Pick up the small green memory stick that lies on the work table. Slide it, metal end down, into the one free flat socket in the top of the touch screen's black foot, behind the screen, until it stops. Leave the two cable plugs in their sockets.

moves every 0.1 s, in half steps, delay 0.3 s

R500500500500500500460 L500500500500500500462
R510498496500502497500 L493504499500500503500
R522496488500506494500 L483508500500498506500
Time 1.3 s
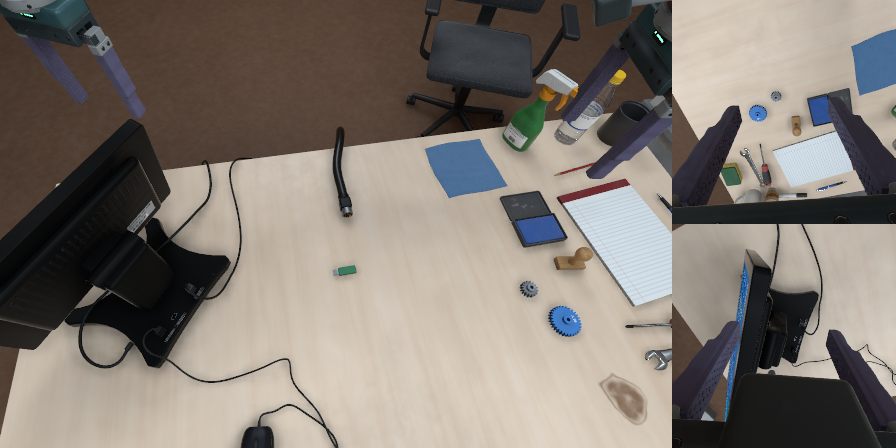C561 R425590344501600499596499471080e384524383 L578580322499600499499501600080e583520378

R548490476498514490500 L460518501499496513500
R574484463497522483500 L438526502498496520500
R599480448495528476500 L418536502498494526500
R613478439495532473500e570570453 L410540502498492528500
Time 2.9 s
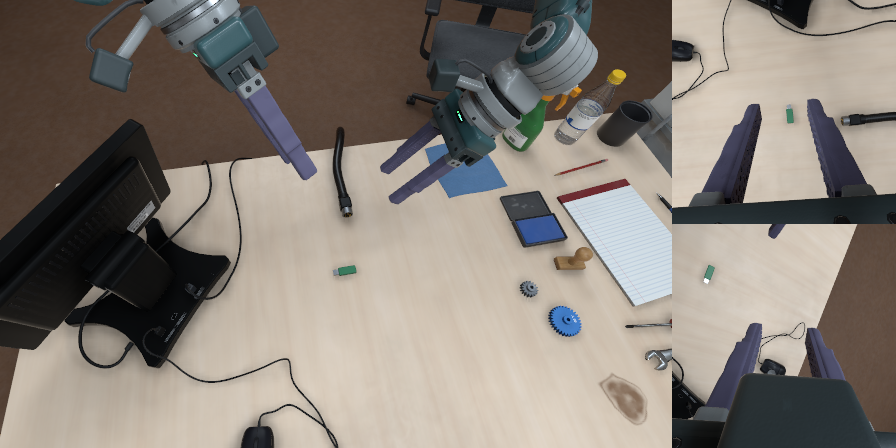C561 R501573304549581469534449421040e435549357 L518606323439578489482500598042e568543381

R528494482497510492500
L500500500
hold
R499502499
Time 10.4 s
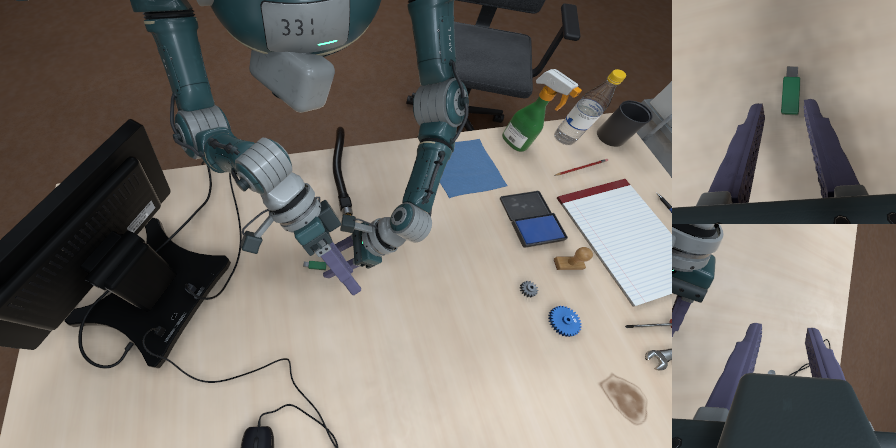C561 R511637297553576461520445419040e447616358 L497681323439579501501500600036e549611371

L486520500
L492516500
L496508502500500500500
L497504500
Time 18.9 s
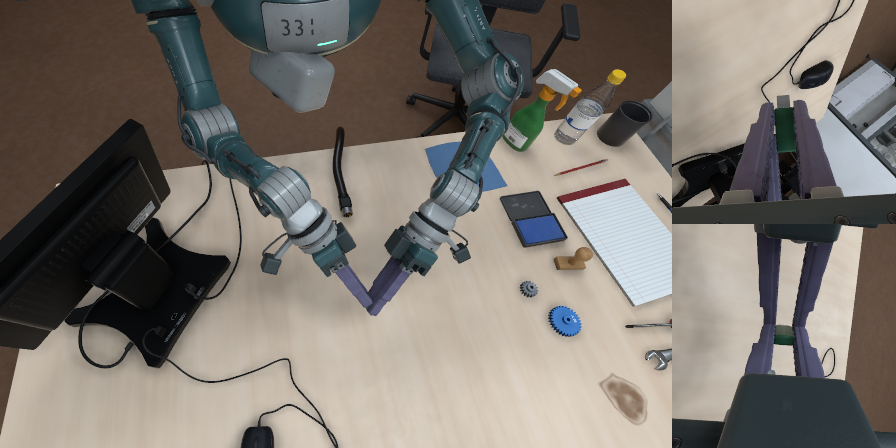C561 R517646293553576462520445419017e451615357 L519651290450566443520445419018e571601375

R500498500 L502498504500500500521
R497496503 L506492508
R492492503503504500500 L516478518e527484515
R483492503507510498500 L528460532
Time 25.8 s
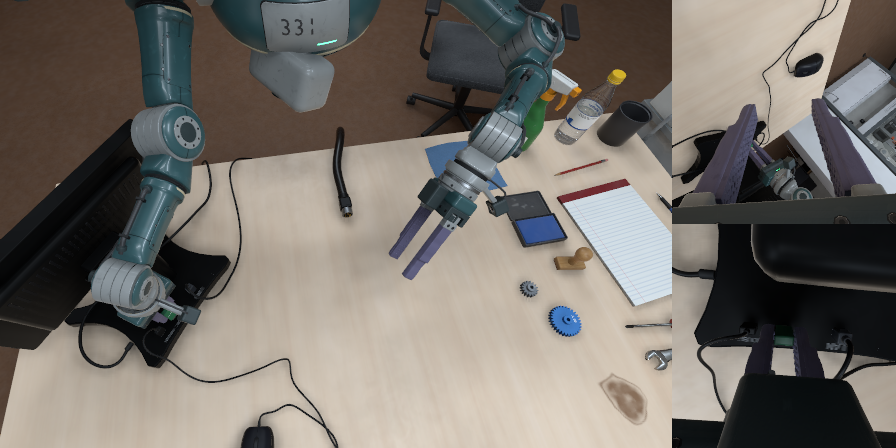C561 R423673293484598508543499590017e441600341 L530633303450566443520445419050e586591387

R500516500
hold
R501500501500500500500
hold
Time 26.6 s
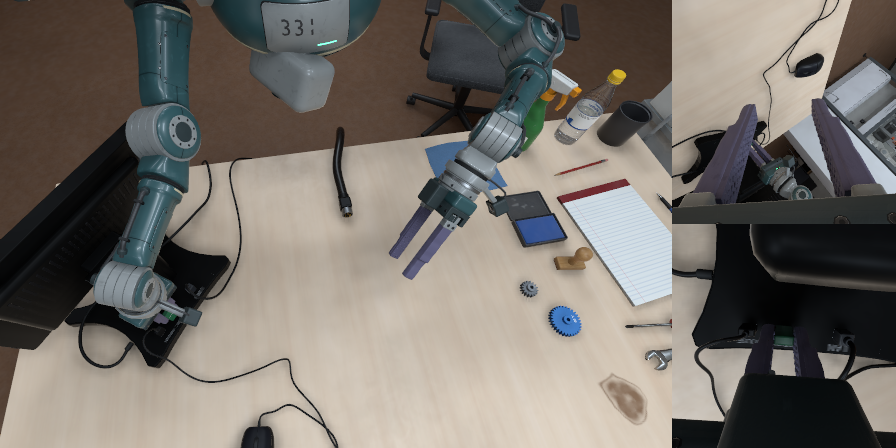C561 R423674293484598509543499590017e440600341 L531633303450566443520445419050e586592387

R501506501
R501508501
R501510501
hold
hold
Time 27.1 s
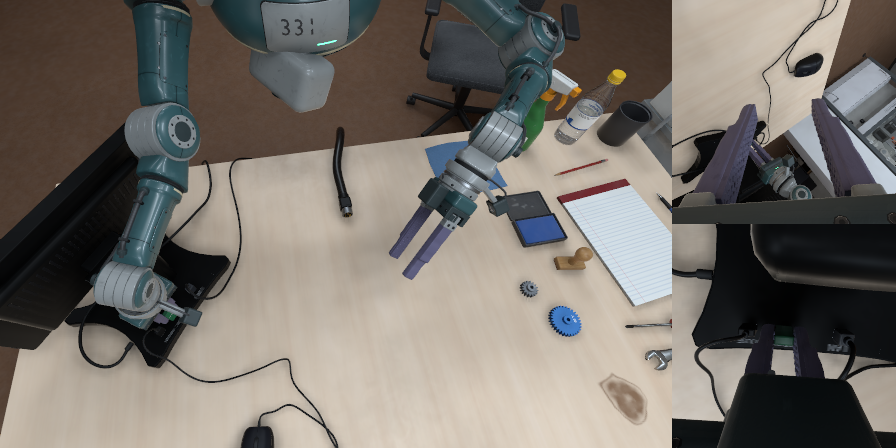C561 R423674293484598509544499590017e440599340 L531633303450566443520445419050e586591387

R501508501
R501504501499500499514
R501502501499500499509
hold
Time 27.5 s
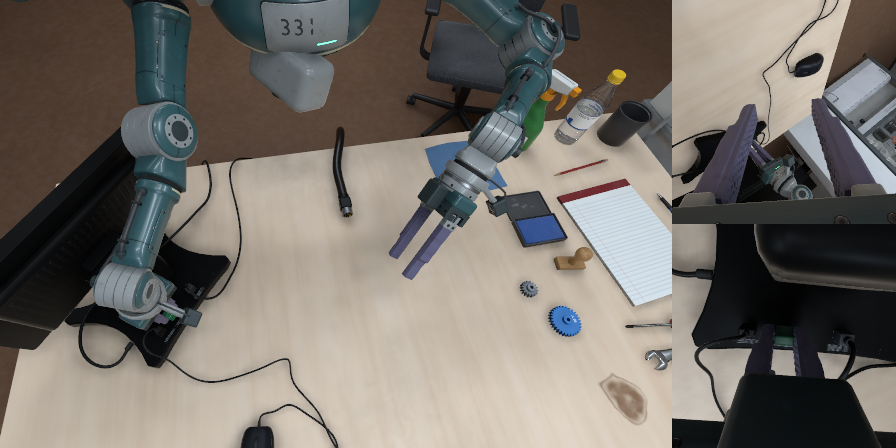C561 R423674293484598509543498590017e440598340 L531633303450566443520445419050e586591387

hold
R500502500
hold
hold
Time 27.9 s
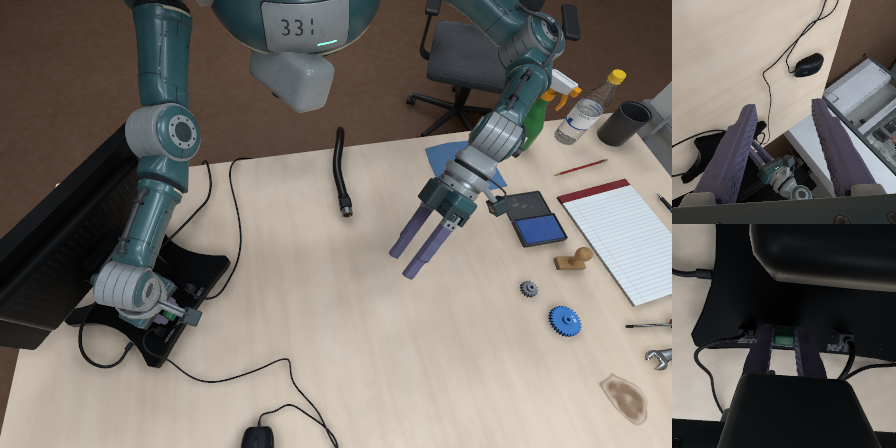C561 R423674293485598509543499590028e440600341 L531633303450566443520445419050e586592387

R501494499
R503484497
R506470497
R506454497
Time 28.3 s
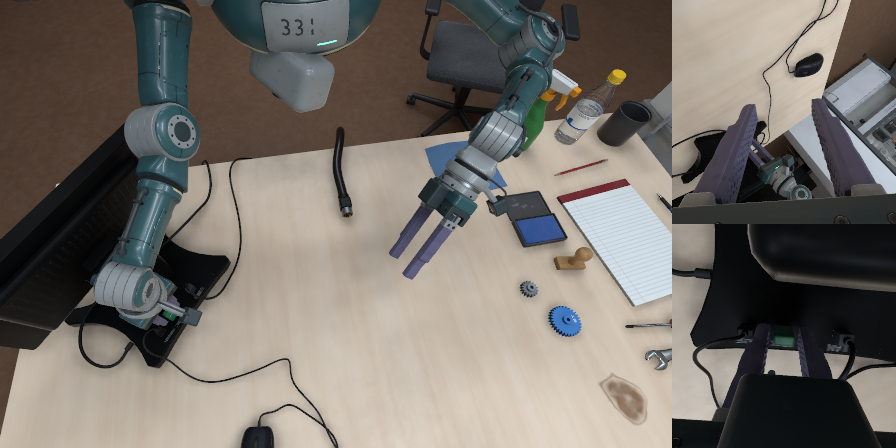C561 R423674293485598509544499590026e440599341 L531633303450566443520445419050e586591387

R510438496
R515428493501500501519
R522426488
R528432485
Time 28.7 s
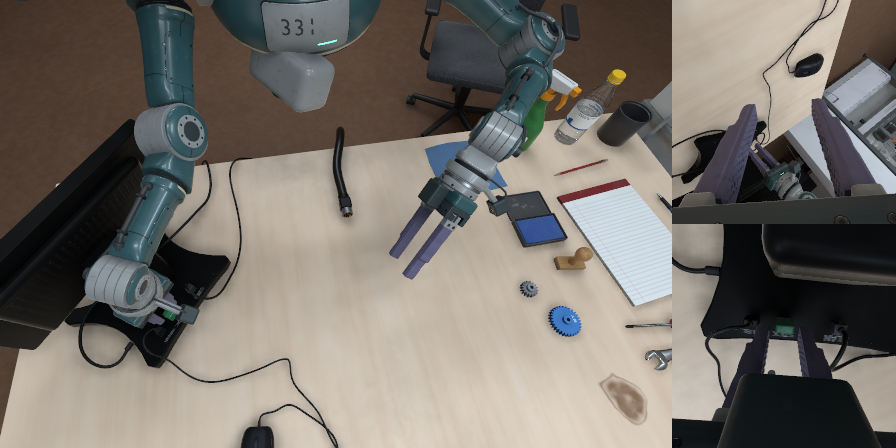C561 R424665292485598508543499590026e444601342 L531633303450566443520445419050e586591387

R527450487
R521468490
R511486497
hold
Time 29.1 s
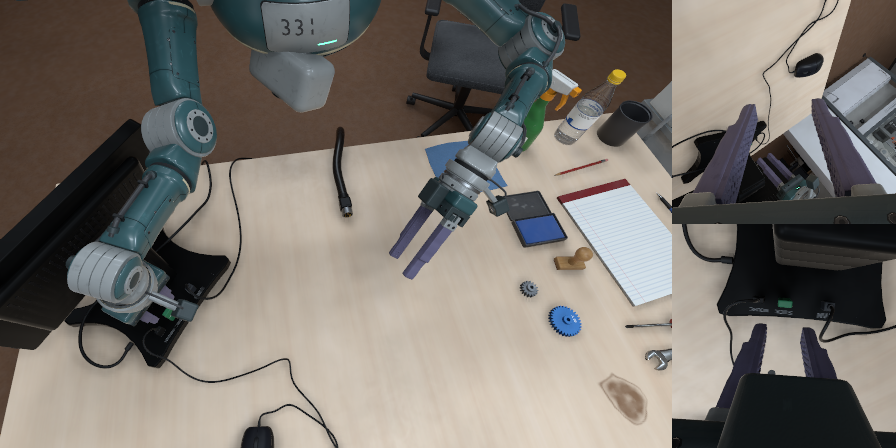C561 R430651289484598509543499590044e447596339 L531633303450566443520445419050e586591387

hold
hold
hold
hold
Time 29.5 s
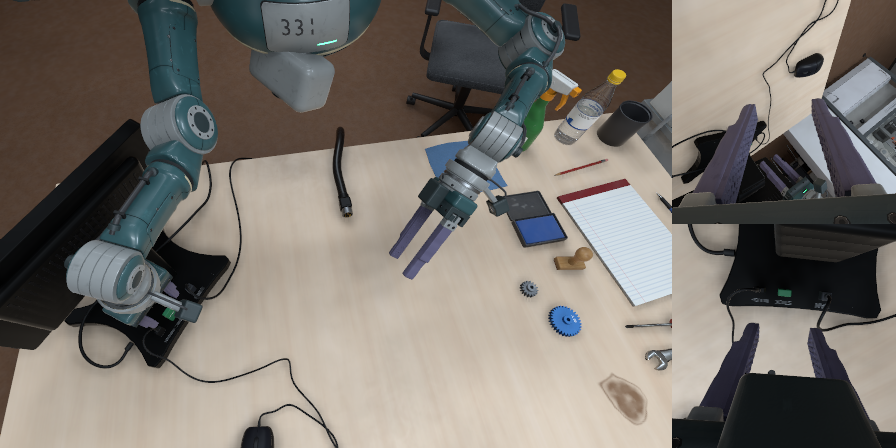C561 R431650289484598509543499590045e448595339 L531633303450566443520445419050e586591387

hold
hold
hold
hold
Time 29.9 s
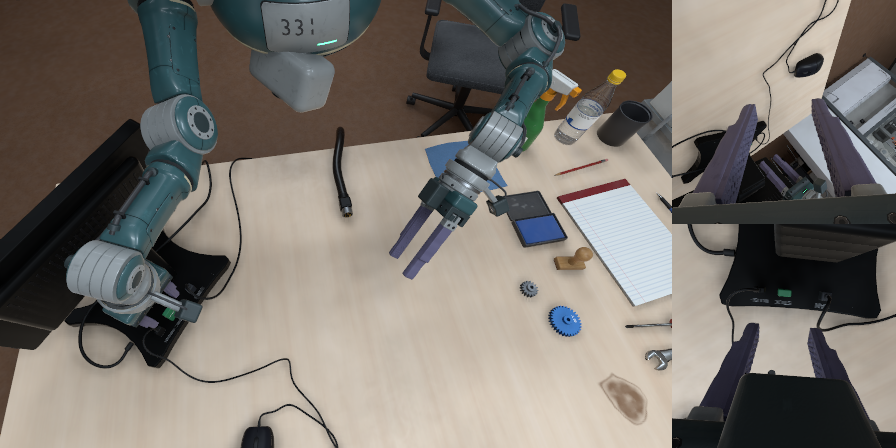C561 R431650289484598509543499590045e448595339 L531633303450566443520445419050e586591387

hold
hold
hold
hold
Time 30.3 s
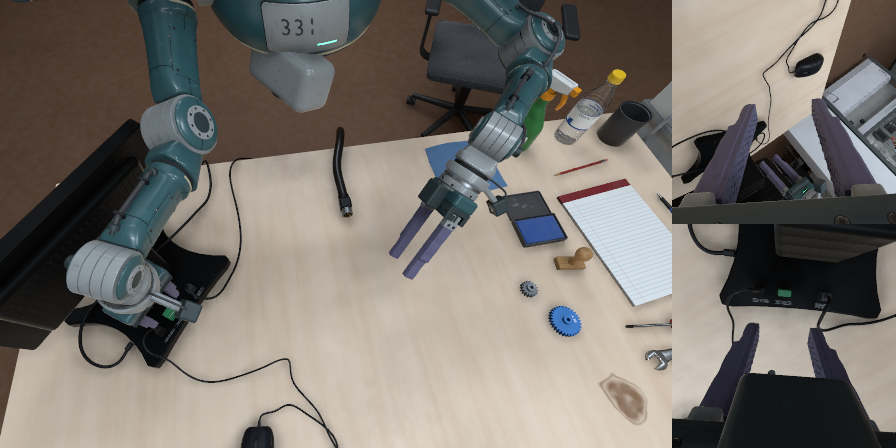C561 R431650289484598509543499590045e448595339 L531633303450566443520445419050e586591387

hold
hold
hold
hold
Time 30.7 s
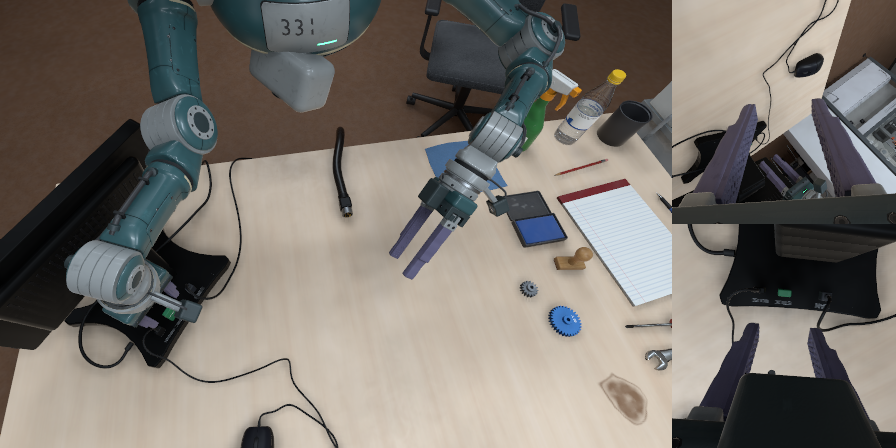C561 R431650289484598509543499590045e448595339 L531633303450566443520445419050e586591387

done
